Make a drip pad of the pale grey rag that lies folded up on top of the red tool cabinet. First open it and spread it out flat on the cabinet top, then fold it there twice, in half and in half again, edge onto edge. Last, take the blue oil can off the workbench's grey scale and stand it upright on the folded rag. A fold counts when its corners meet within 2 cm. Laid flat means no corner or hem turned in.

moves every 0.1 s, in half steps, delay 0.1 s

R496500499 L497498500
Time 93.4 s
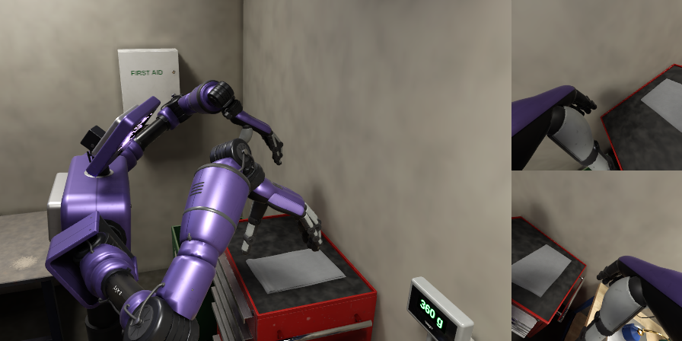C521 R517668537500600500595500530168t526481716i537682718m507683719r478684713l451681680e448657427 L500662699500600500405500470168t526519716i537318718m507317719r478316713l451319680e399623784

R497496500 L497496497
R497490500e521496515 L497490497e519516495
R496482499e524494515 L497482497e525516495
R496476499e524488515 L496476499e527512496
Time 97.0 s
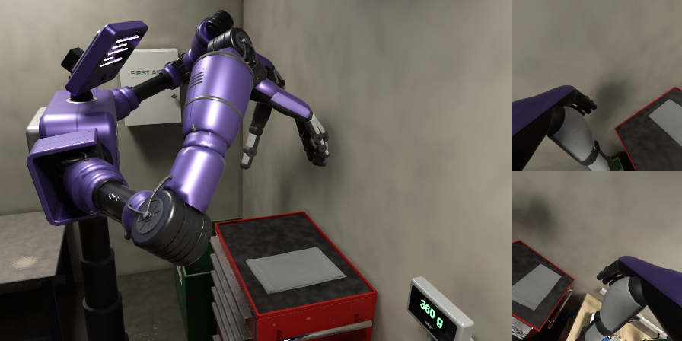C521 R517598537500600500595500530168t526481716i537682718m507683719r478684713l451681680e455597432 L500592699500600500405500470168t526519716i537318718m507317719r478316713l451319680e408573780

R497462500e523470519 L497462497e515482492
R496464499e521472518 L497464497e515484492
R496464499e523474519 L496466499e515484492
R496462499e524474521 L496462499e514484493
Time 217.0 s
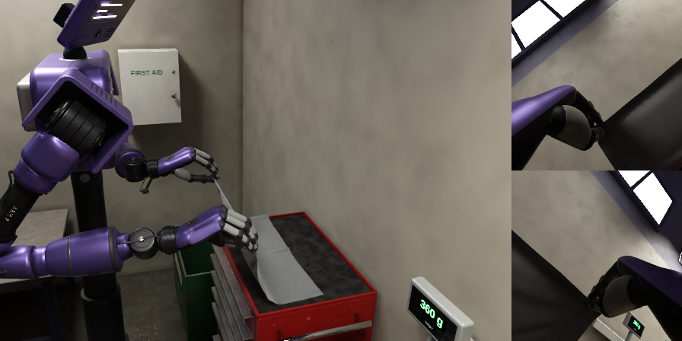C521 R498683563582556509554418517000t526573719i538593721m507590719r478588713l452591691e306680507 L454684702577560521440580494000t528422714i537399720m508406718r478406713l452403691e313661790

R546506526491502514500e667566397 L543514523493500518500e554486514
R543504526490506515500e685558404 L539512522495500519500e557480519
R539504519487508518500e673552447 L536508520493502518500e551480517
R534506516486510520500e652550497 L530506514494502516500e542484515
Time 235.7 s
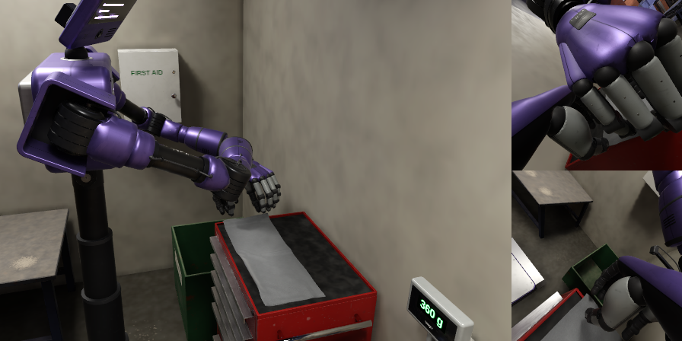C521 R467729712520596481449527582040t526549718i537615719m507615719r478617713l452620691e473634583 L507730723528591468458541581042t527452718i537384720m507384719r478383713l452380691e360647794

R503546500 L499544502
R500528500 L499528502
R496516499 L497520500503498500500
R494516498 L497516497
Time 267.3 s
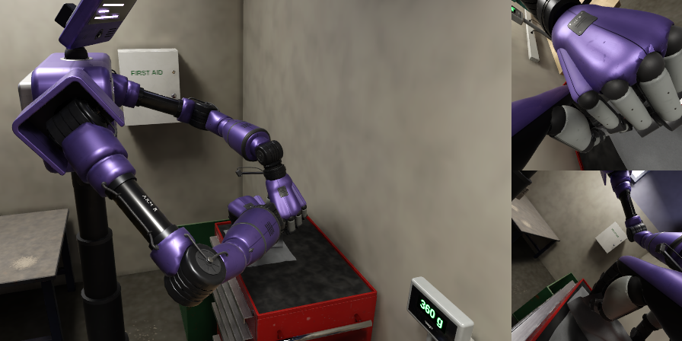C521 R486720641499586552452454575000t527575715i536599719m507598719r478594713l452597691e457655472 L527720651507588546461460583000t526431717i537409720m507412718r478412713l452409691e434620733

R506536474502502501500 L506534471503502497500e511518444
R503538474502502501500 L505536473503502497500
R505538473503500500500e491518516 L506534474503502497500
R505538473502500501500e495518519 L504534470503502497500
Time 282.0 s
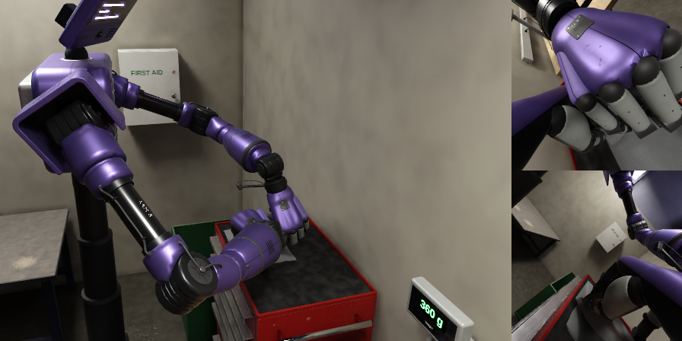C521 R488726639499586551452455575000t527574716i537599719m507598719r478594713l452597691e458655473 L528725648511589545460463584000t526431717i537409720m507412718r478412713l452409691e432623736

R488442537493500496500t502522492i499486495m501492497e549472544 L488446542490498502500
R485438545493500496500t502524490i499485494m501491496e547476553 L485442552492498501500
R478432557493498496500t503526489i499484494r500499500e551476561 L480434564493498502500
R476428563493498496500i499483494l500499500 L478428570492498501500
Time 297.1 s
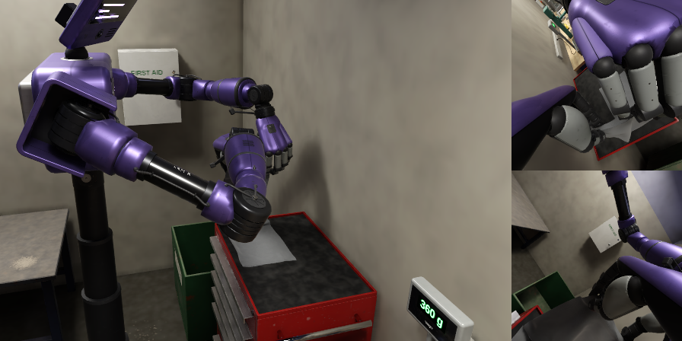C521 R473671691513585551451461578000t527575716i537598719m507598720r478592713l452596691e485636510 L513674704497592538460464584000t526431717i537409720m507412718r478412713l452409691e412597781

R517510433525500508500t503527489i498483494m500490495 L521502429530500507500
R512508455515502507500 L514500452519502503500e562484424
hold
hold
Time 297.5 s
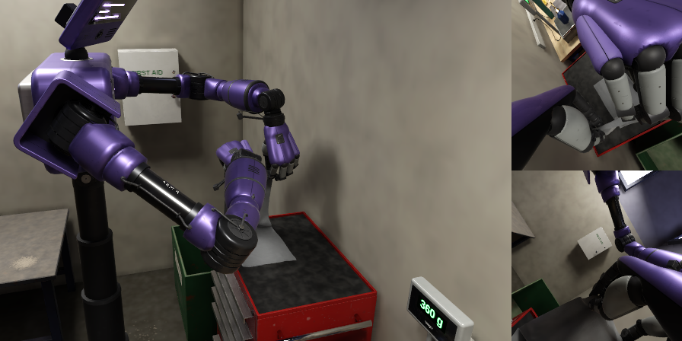C521 R476672681510577563453448571000t527575716i536598719m506597720r478592713l452595691e477643495 L517674694493585553463448577000t526431717i537409720m507412718r478412713l452409691e425592766

hold
R496498499496500499500 L497500500497500497500
hold
R496500492
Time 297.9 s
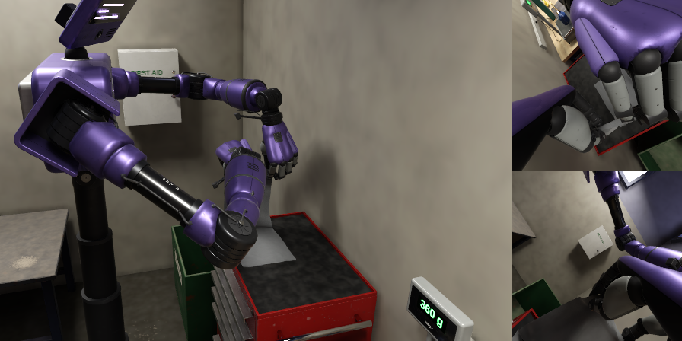C521 R476672682510579561453450573000t527575716i536598719m506597720r478592713l452595691e478642496 L516674695494586551462451578000t526431717i537409720m507412718r478412713l452409691e424592768

hold
hold
hold
L498498496
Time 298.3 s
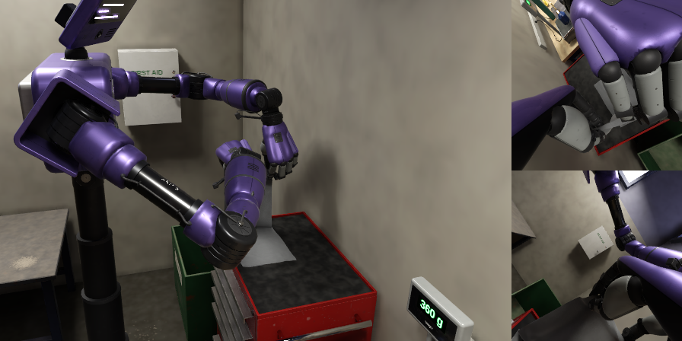C521 R475672683510579561453450573000t527575716i536598719m506597720r478592713l452595691e478642496 L516674696494586551462451578000t526431717i537409720m507412718r478412713l452409691e424592768

hold
hold
hold
hold
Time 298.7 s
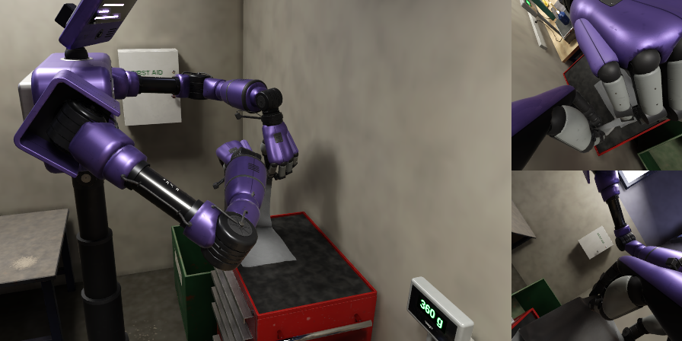C521 R475672683510579561453450573000t527575716i536598719m506597720r478592713l452595691e478642496 L516674696494586551462451578000t526431717i537409720m507412718r478412713l452409691e424592768

hold
hold
hold
hold
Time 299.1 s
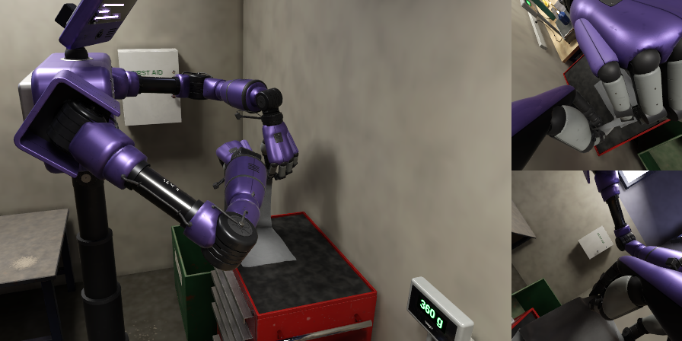C521 R475672682510579561453450573000t527575716i536598719m506597720r478592713l452595691e478642496 L516674696494586551462451578000t526431717i537409720m507412718r478412713l452409691e424592768

hold
hold
hold
hold
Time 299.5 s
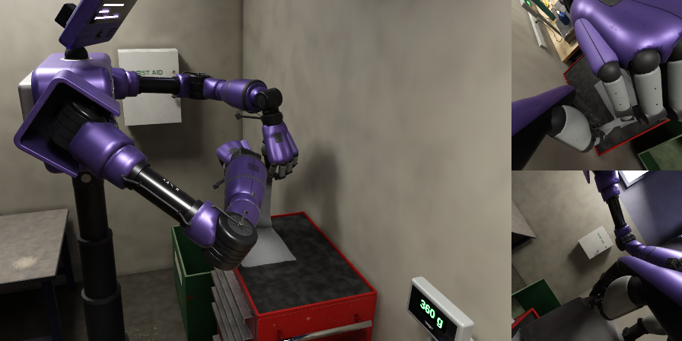C521 R476672682510579561453450573000t527575716i536598719m506597720r478592713l452595691e478642496 L516674696494586551462451578000t526431717i537409720m507412718r478412713l452409691e424592768

hold
hold
hold
hold
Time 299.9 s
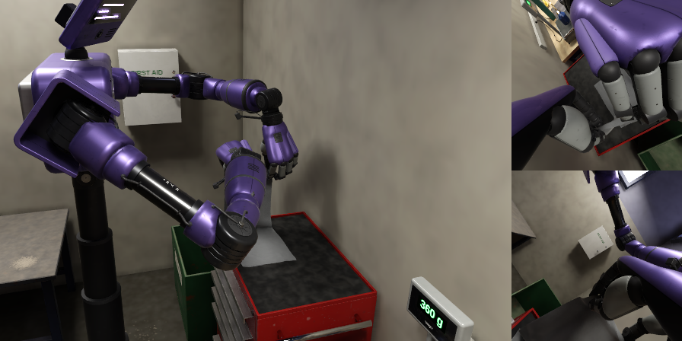C521 R475672682510579561453450573000t527575716i536598719m506597720r478592713l452595691e478642496 L516674696494586551462451578000t526431717i537409720m507412718r478412713l452409691e424592768

hold
hold
hold
hold
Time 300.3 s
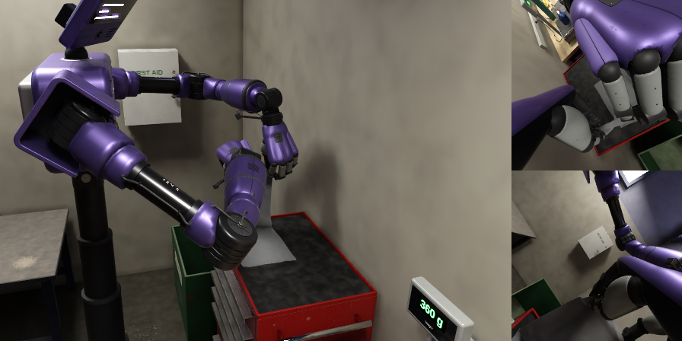C521 R475672682510579561453450573000t527575716i536598719m506597720r478592713l452595691e478642496 L516674696494586551462451578000t526431717i537409720m507412718r478412713l452409691e424592768

hold
hold
hold
hold
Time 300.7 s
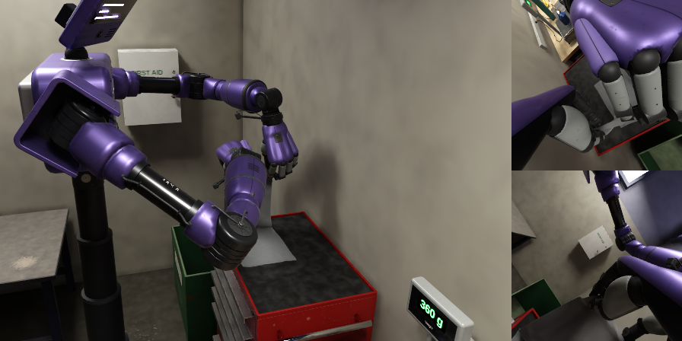C521 R475672682510579561453450573000t527575716i536598719m506597720r478592713l452595691e478642496 L516674696494586551462451578000t526431717i537409720m507412718r478412713l452409691e424592768

hold
hold
hold
hold
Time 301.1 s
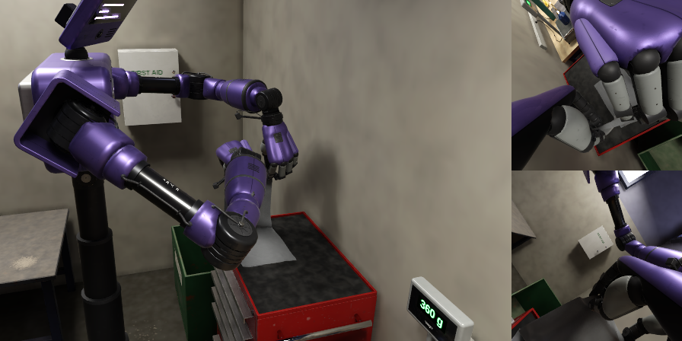C521 R475672682510579561453450573000t527575716i536598719m506597720r478592713l452595691e478642496 L516674696494586551462451578000t526431717i537409720m507412718r478412713l452409691e424592768

hold
hold
hold
hold
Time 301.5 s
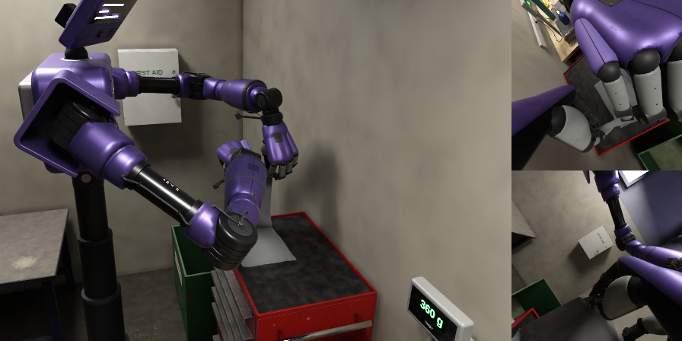C521 R475672682510579561453450573000t527575716i536598719m506597720r478592713l452595691e478642496 L516674696494586551462451578000t526431717i537409720m507412718r478412713l452409691e424592768

hold
hold
hold
hold
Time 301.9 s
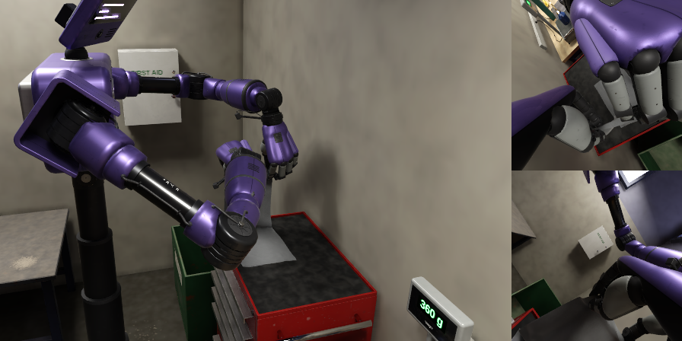C521 R475672682510579561453450573000t527575716i536598719m506597720r478592713l452595691e478642496 L516674696494586551462451578000t526431717i537409720m507412718r478412713l452409691e424592768

hold
hold
hold
hold
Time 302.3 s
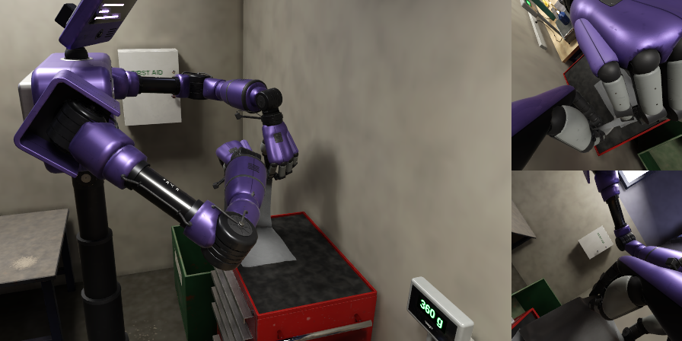C521 R475672682510579561453450573000t527575716i536598719m506597720r478592713l452595691e478642496 L516674696494586551462451578000t526431717i537409720m507412718r478412713l452409691e424592768

hold
hold
hold
hold
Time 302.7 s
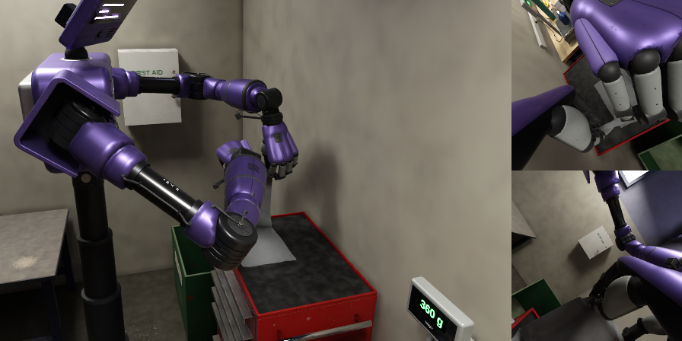C521 R475672682510579561453450573000t527575716i536598719m506597720r478592713l452595691e478642496 L516674696494586551462451578000t526431717i537409720m507412718r478412713l452409691e424592768

hold
hold
hold
hold
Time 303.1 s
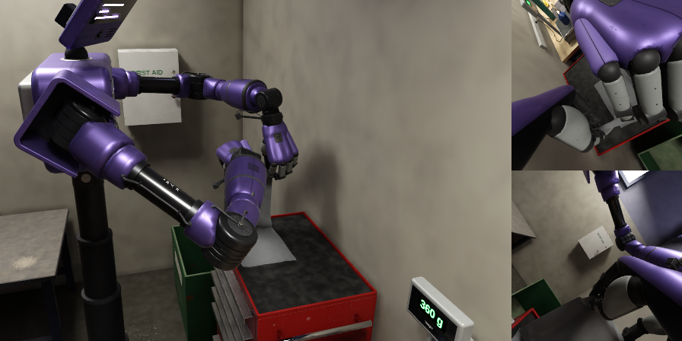C521 R475672682510579561453450573000t527575716i536598719m506597720r478592713l452595691e478642496 L516674696494586551462451578000t526431717i537409720m507412718r478412713l452409691e424592768

hold
hold
hold
hold
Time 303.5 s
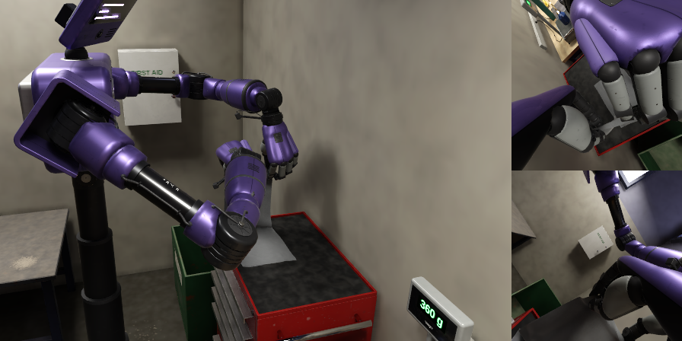C521 R475672682510579561453450573000t527575716i536598719m506597720r478592713l452595691e478642496 L516674696494586551462451578000t526431717i537409720m507412718r478412713l452409691e424592768

hold
hold
hold
R505526473 L508526472
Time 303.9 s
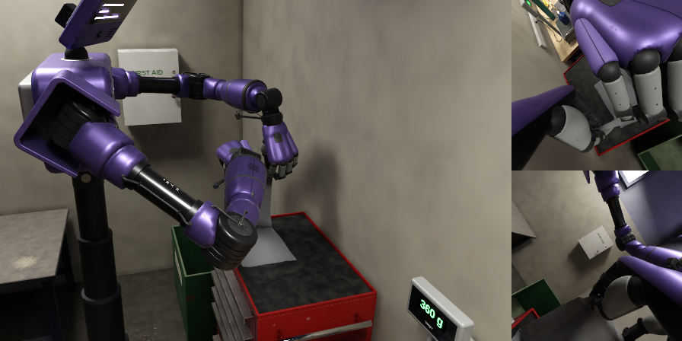C521 R475672682510579561453450573000t527575716i536598719m506597720r478592713l452595691e478642496 L516674696494586551462451578000t526431717i537409720m507412718r478412713l452409691e424592768

R512554445 L517554446
R517570430 L517568433
R521570431e462528458 L519562430
R516568438e464526465 L518560435
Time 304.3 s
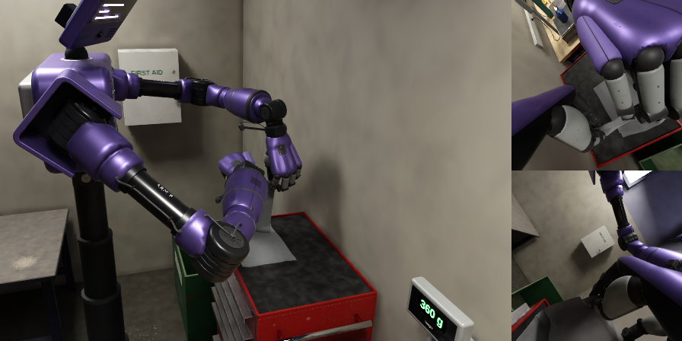C521 R480685669510578562453449572000t527575716i536598719m506597720r478592713l452595691e471646483 L520688683492585552463449578000t526431717i537409720m507412718r478412713l452409691e430599756

R515566442 L515560442
R515568439 L513562441
R520570436 L519562437
R520570436 L518562435e519538427
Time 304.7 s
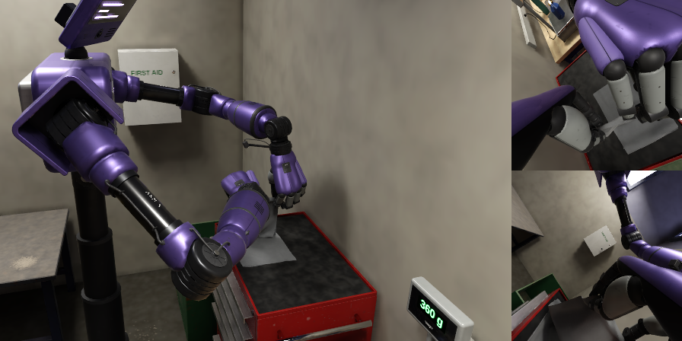C521 R484700656510578562453449572000t527575716i536598719m506597720r478592713l452595691e460652473 L524701670492585552463449577000t526431717i537409720m507412718r478412713l452409691e435606742

R516568440 L515562442e518534429
R511558452 L512550455
R507546464 L507540464
R507538470e496508507 L506532471
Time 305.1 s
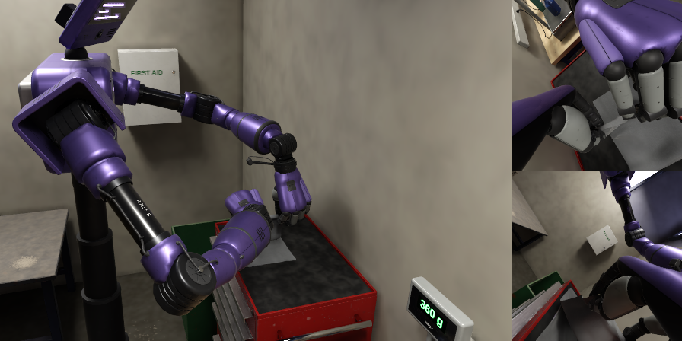C521 R487712645510577563453448572000t527575716i536598719m506597720r478592713l452595691e452657468 L528713659492585552463449577000t526431717i537409720m507412718r478412713l452409691e438611729

R506538471e499506510 L505534475
R506540471e495512512 L505536473
R506540471e494516513 L506536471
R507540470 L506534471
